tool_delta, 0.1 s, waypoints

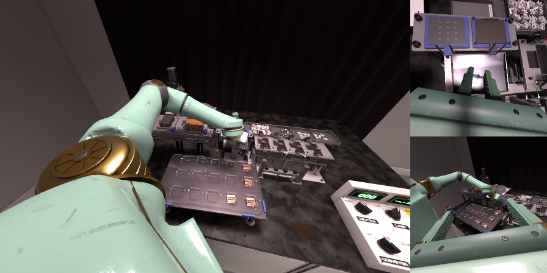R 324 177 30, -58 7 81, 81 -1 58, 110. L 157 460 533, 27 80 53, 90 -1 -44, 21. Camera 600, 0 63 78, 100 0 0

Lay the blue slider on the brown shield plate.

R500500500 L500500500500500500496
